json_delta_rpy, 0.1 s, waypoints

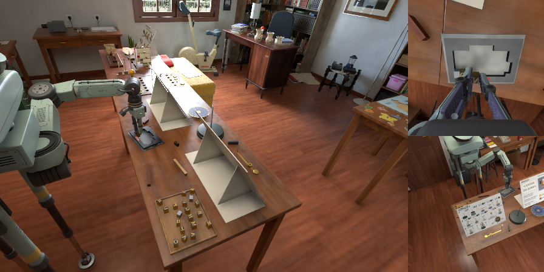R 575 297 62, 0 -1 -100, 25 -97 1, 14. Base. Camera 457 -680 746, 37 71 -60, 90 -42 6

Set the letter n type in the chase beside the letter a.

{"arm": {"position": {"x": 0.0, "y": 0.0, "z": -4.0}, "grip": 0.09}, "base": {"forward": 0.0, "left": -0.2, "turn_left": 0.0}}
